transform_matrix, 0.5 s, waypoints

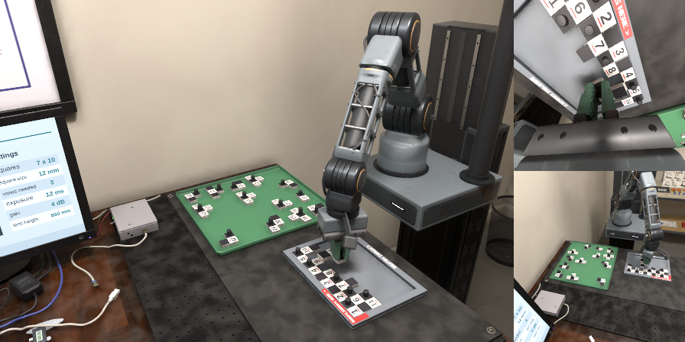R 442 212 848, 1 0 -100, 95 -32 1, 11. Base. Camera 936 817 1441, -39 -80 -45, -89 46 -4
matrix: 0.316 0.949 0.010 0.442 0.949 -0.316 0.003 0.212 0.006 0.008 -1.000 0.848; gripper: 0.011
base: 0.000 0.000 0.000

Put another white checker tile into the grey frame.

matrix: 0.315 0.949 0.011 0.442 0.949 -0.315 0.004 0.213 0.008 0.009 -1.000 0.825; gripper: 0.000
